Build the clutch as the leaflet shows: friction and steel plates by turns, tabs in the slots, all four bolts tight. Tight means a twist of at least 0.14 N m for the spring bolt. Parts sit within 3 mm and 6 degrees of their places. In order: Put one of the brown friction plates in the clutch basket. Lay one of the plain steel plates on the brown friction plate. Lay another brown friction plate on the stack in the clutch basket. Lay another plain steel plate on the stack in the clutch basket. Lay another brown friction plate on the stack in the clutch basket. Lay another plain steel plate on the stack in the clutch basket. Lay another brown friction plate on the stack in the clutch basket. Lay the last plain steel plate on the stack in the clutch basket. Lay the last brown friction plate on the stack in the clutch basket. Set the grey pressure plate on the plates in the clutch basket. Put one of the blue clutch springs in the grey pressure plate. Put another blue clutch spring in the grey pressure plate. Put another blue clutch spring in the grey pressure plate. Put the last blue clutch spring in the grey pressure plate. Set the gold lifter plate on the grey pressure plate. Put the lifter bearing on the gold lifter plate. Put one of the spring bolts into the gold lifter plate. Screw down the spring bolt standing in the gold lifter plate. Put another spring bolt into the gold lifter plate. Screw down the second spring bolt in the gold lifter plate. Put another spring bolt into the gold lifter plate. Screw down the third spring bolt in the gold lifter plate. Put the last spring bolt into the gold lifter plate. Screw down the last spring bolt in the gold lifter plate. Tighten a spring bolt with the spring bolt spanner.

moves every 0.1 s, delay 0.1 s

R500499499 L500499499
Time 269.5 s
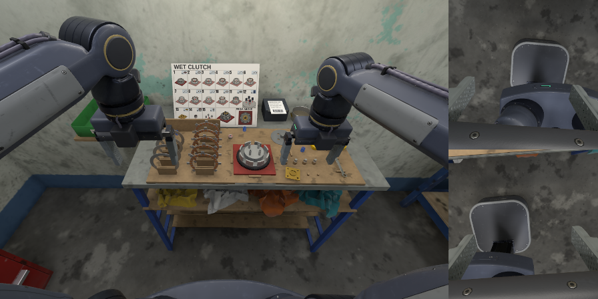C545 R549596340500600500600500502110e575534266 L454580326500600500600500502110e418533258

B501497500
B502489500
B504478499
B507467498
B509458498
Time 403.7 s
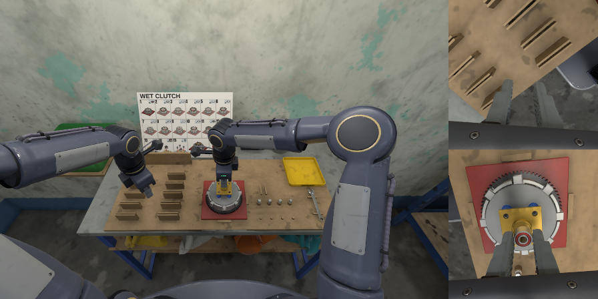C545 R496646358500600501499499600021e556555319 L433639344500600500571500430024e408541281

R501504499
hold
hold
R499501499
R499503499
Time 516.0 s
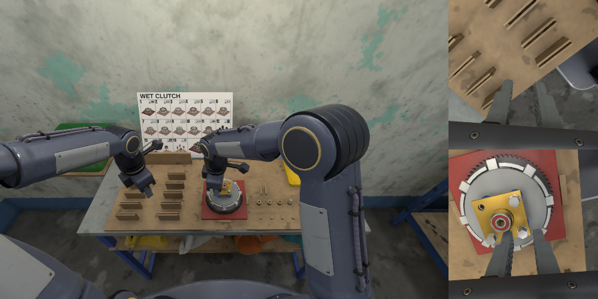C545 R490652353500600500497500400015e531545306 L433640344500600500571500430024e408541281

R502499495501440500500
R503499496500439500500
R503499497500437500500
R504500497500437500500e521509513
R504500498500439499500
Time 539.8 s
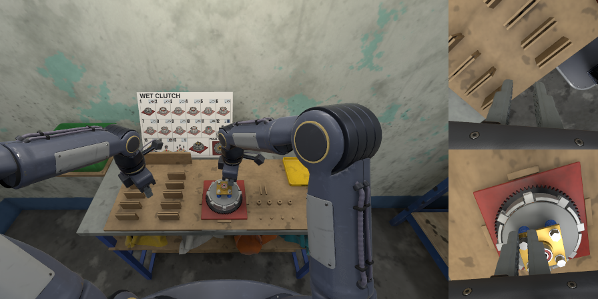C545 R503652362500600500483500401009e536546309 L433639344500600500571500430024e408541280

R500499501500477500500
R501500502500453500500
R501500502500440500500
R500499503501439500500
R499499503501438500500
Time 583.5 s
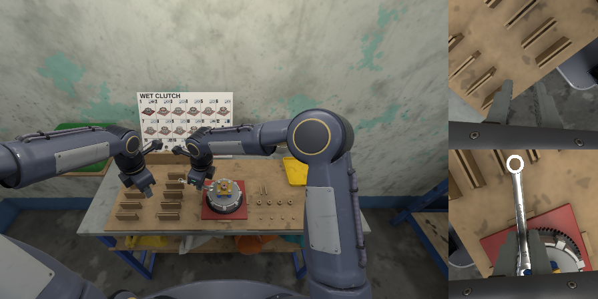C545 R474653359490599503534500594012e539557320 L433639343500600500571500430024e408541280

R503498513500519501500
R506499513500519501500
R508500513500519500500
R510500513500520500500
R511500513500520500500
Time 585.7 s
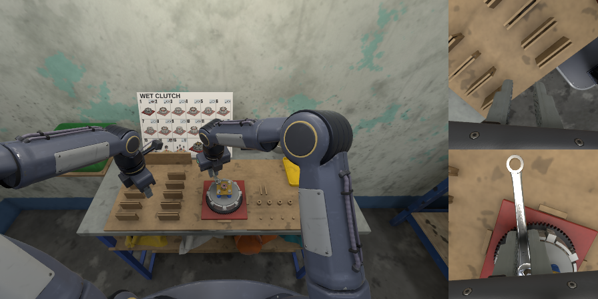C545 R486654373496599510591500541012e536555318 L433639343500600500571500430024e408541280

R502500498500501500500
R503499500500507500500
R506499501500513500500
R507499502500516500500
R508499502500517500500
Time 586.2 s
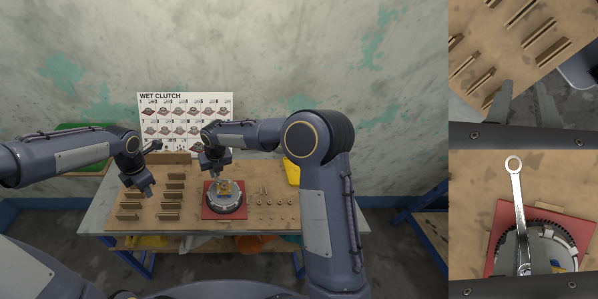C545 R487654372497599510596500530012e536554317 L433639343500600500571500430024e408541280

R507499501501515500500
R506499500501512500500
R505499500500509500500
R505499500500506500500
R504499500500504499500
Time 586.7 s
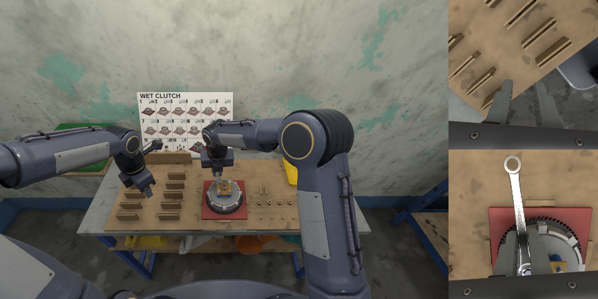C545 R490654373498599511600501510012e534553316 L433639343500600500571500430024e408541280

hold
hold
R500499499500495500500
R498499500500490500500e505503505
R496499505500492500500
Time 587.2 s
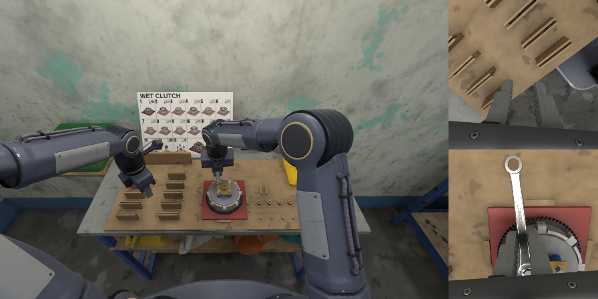C545 R490654373499599510599500511012e534554316 L433639343500600500571500430024e408541280

R496498510501498500500
R500498510501505500500
R506498508500511500500
R511498505500516500500
R513498503500519500500
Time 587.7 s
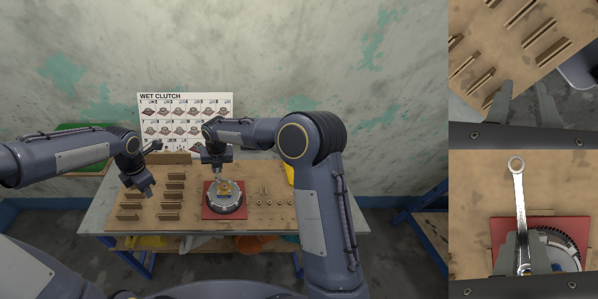C545 R490654378499599510600500505012e533556318 L433640343500600500571500430024e408541281

R514498502500519500500
R514498503500518500500
R514498503500518501500
R514498503501518500500
R514498501500519500500
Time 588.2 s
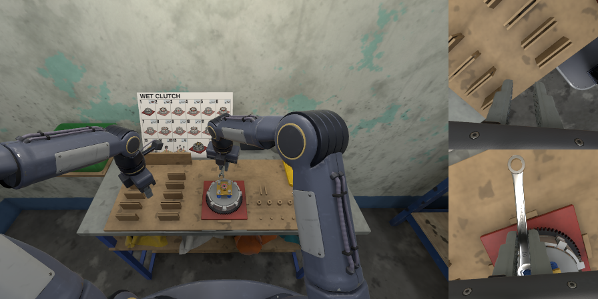C545 R496653380502599510596501471012e533555317 L433640343500600500571500430024e408541280

R514498499500519500500
R514499497500519500500
R514500495500519500500
R514500492500519500500
R513499490500518500500
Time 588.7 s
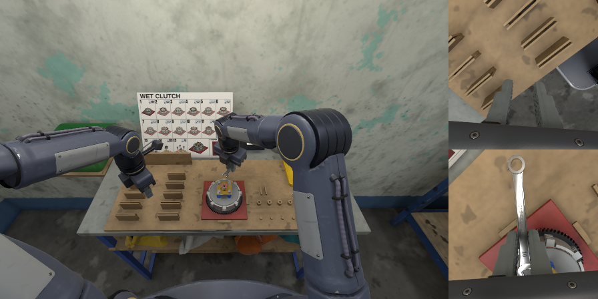C545 R503653379506599509580500441012e533553316 L433640343500600500571500430024e408541280

R514499489500518500500
R514500488500518500500
R513501488500519500500
R513500488500519500500
R513500488500518500500
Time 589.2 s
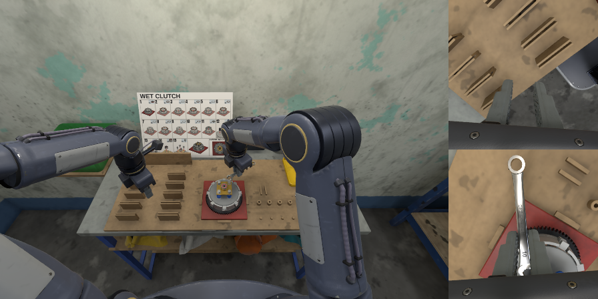C545 R510653374509599506556500417012e533550312 L433640343500600500571500430024e408541281

R511500489500516500500
R507501490500512500500
R501501492500507500500
R499500495
hold
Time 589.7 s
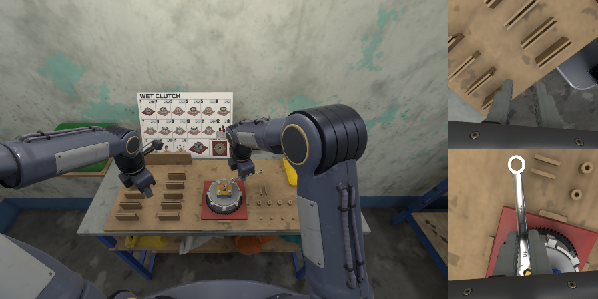C545 R513654369510599504537500407012e532548309 L433640343500600500571500430024e408541281

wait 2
R499499498
R498499497
R497500496
R496500496
R496499496
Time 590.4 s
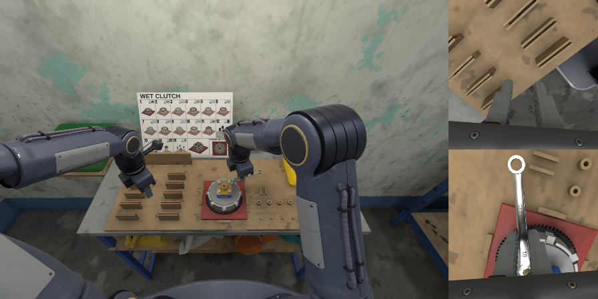C545 R512654368510599504537500407012e531547309 L433640343500600500571500430024e408541281

R497499496
hold
R500499498500501500500
R501499496500507500500
R502499494500513500500
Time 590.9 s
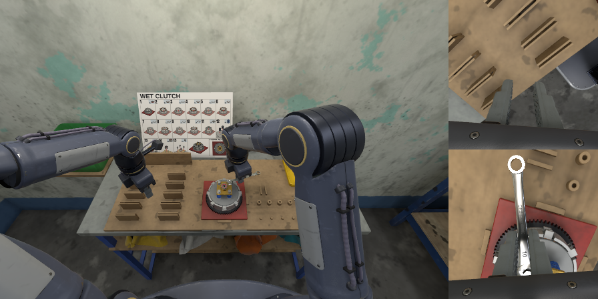C545 R511654367510599504537500407012e531547308 L433640343500600500571500430024e408541281

R502499494500515500500
R502499493500515500500e500500499
R502499493500513500500e500500499
R502499493500512500500
R501499494500509500500
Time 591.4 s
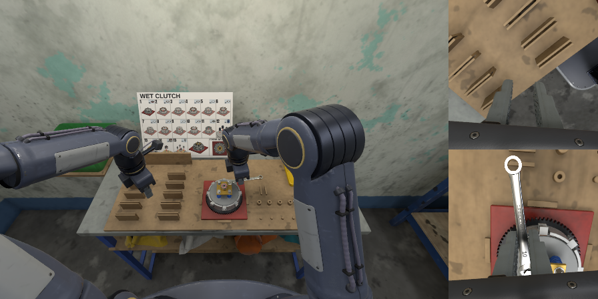C545 R511654365511599502516501401012e530546307 L433640343500600500571500430024e408541280

R501499495499506500500
hold
hold
R501500499500495501500
R501500501500491501500
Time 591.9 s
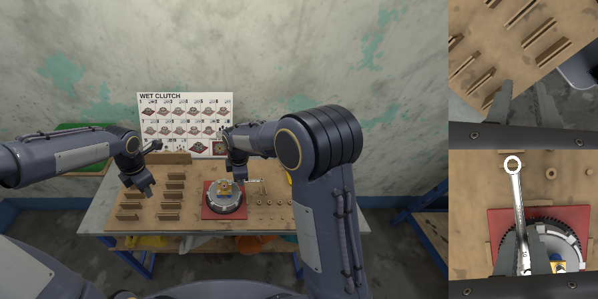C545 R512654364511599501505501400012e529546306 L433639343500600500571500430024e408541280

R506499504500492500500
R513498506
R521496508500500500500
R527495508500503500500
R531497504500509500500
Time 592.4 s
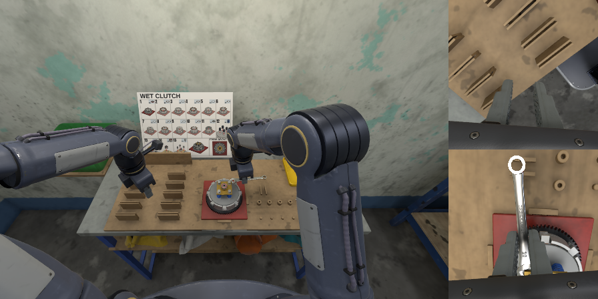C545 R515653366510599502514500401012e532546307 L433639343500600500571500430024e408541280

R533500498500515500500
R531503494500519500500
R529504494500520500500
R526504494500519500500
R526505493500520500500
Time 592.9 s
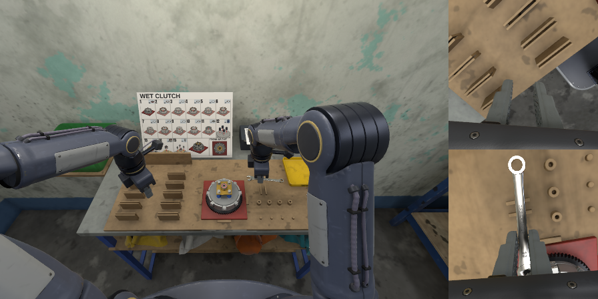C545 R531654367510599499488500401012e537545307 L433639343500600500571500430024e408541280

R526505493500520500500
R525504494500519500500
R524504493500520500500
R524504493500520499500
R524504494500519500500
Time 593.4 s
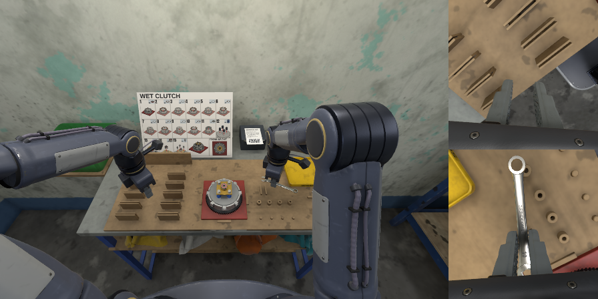C545 R545656363509599495453500412012e541545308 L433639343500600500571500430024e408541280

R524504494500519500500
R525504494500520500500
R523504493500520500500
R524504493500520500500
R523504494500519500500
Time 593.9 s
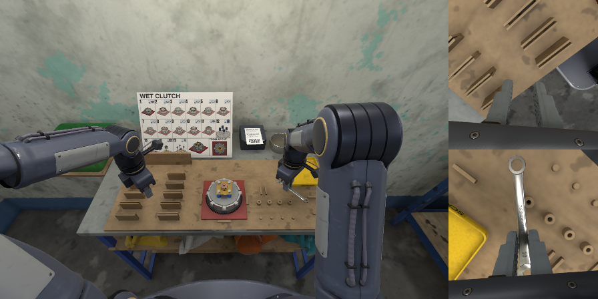C545 R557659361507599492425500434012e544546309 L433639343500600500571500430024e408541280

R524504494500519500500
R524504494500519500500
R524504494500519499500
R525504493500520499500
R526505493500520500500
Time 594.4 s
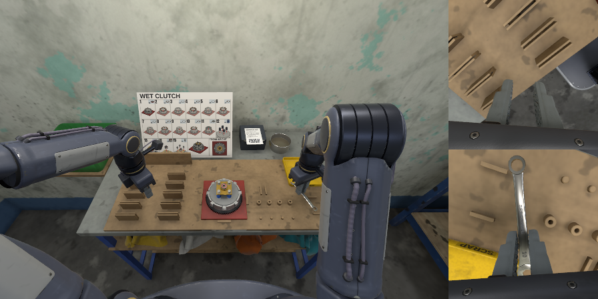C545 R569661358504599490407500464012e547548312 L433639343500600500571500430024e408541280

R526507493500519500500
R525511494500518500500
R522515494500517500500
R516517495500512500500
R508517497501505500500
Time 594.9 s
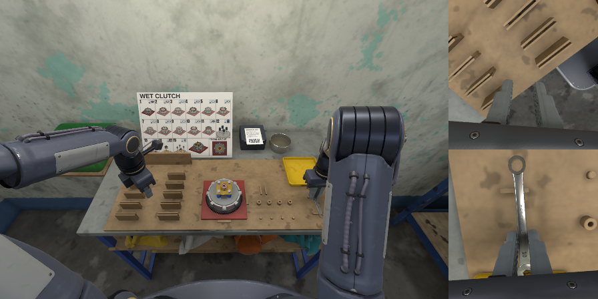C545 R582667355500599489400500497012e553552316 L433639343500600500571500430024e408541280

R503511499e506506505
R501504499e504503502
R500499500500500500500e501500500
R499498499
hold
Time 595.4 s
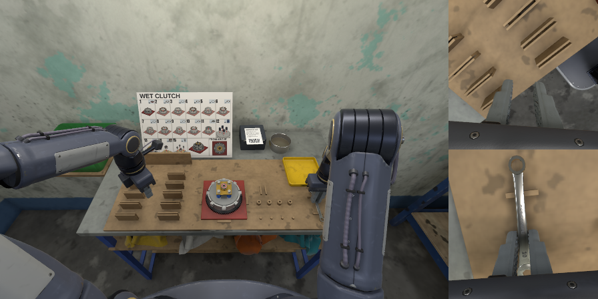C545 R584672355500599490400500502012e555555318 L433639343500600500571500430024e408541280

R500499499
hold
R500501500
R499503501
R499504501
R499504500
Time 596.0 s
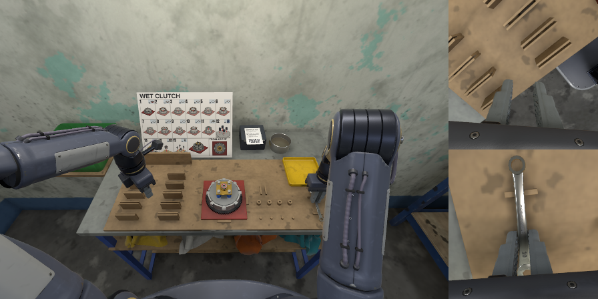C545 R584672355500599489400500502012e555555318 L433639343500600500571500430024e408541280

R499503499500501500514
hold
R500501499500500500500
hold
hold
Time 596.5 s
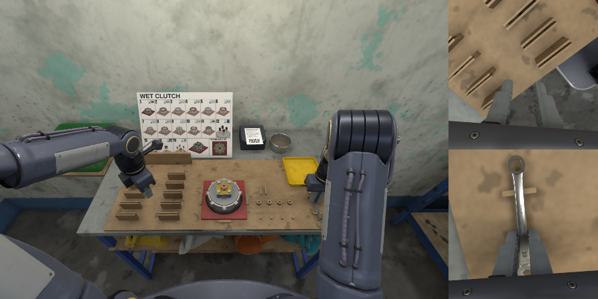C545 R584673355500599489400500503012e555556319 L433639344500600500571500430024e408541281

hold
hold
hold
R500486499
R499472498500500500534
R498463495
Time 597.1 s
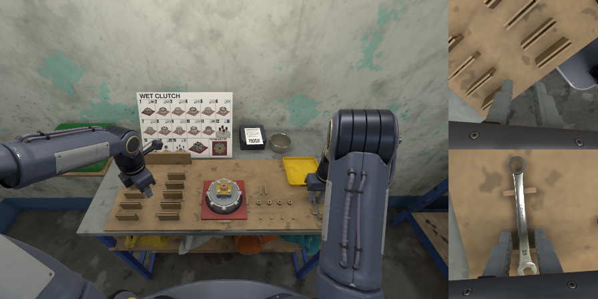C545 R584670355500599489400500503026e554555318 L433639343500600500571500430024e408541280

R496461490
R494455483
R491448476
R490449474
R491453475
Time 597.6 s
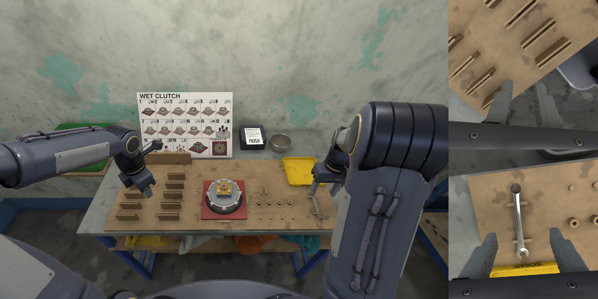C545 R581647348500599490400500503060e552541302 L433639343500600500571500430024e408541280

R493465481
R496477487
R498489494
hold
hold
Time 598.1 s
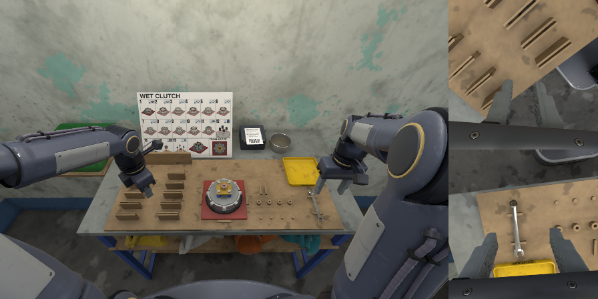C545 R578634341500599490400500503060e553533286 L433639344500600500571500430024e408541281

hold
hold
hold
hold
hold
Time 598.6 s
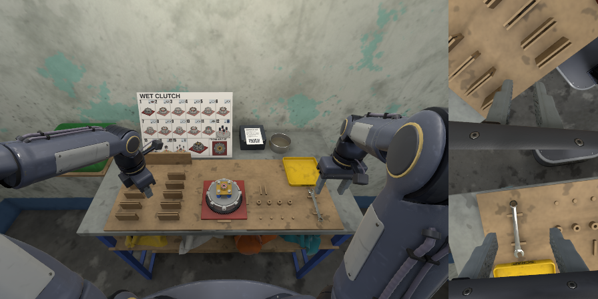C545 R578634341500599489400500503060e553534286 L433639344500600500571500430024e408541281

hold
hold
hold
hold
hold
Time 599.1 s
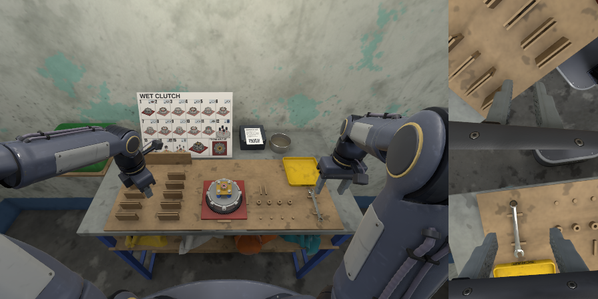C545 R578634341500599489400500503060e553534286 L433639344500600500571500430024e408541281

done
